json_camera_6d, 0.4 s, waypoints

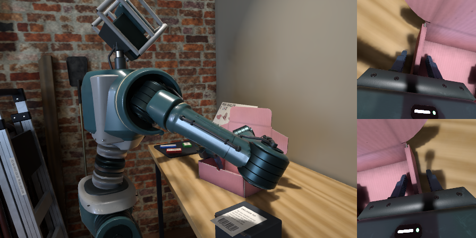R 307 227 887, 43 81 40, 58 9 -81, 50. L 168 207 1076, 43 81 40, 58 10 -81, 50. Base. Camera 404, -4 -99 -14
{"right": {"position": [0.307, 0.227, 0.887], "rotation": [0.691, -0.578, 0.434, 0.583, 0.091, -0.808], "gripper": 0.050}, "left": {"position": [0.168, 0.207, 1.076], "rotation": [0.691, -0.581, 0.430, 0.583, 0.096, -0.807], "gripper": 0.050}, "base": [0.000, 0.000, 0.000]}

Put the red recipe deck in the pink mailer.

{"right": {"position": [0.300, 0.198, 0.878], "rotation": [0.746, -0.454, 0.486, 0.583, 0.094, -0.807], "gripper": 0.072}, "left": {"position": [0.159, 0.178, 1.067], "rotation": [0.747, -0.449, 0.491, 0.586, 0.096, -0.804], "gripper": 0.081}, "base": [0.000, 0.000, 0.000]}
